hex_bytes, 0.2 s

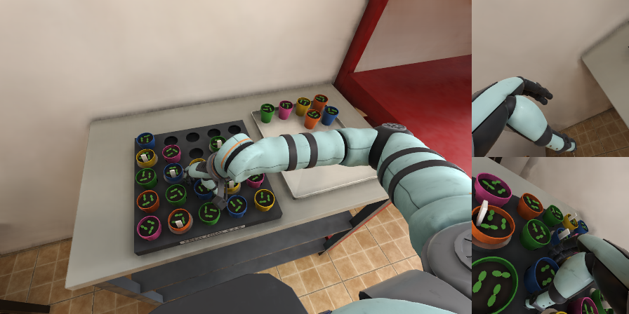R -74 499 286, 0 100 0, -87 0 49, 68, tips 13 -1 105, 18 79 105, 3 80 106. L -454 294 193, 0 100 0, 54 0 -84, 68, tips 13 1 105, 18 -80 106, 3 -80 106. Base. Head -18 48. Camera 557, 2 79 61, 100 -2 0

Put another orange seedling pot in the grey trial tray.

7F780577F80080080028B800800800800800800800800800800800800800800800255800800800800800800800800800800800800800800
